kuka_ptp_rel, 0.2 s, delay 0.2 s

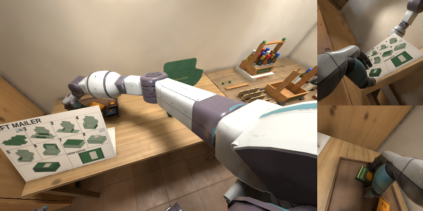R joints 90 9 -82 53 73 -43 -4, 902 121 808, 0 1 -100, 69 72 1, 75, tips 21 10 153, 30 105 154, 6 106 154. L joints -33 31 9 127 27 25 -1, 387 319 848, 85 -18 -50, -49 11 -86, 44, tips 21 -26 153, 30 -90 155, 6 -90 155. Torso joints 488. Base. Head -35 49. Camera 175 -45 1449, 53 -37 -76, -57 -82 0

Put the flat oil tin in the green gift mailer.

R: GRIP(58.3)
R: SET_thumb({thumb_x 0.0, thumb_y 7.5, thumb_z 0.0})
R: SET_index({index_x 0.0, index_y -7.0, index_z 0.0})
R: SET_middle({middle_x 0.0, middle_y -7.4, middle_z 0.0})
L: GRIP(43.9)
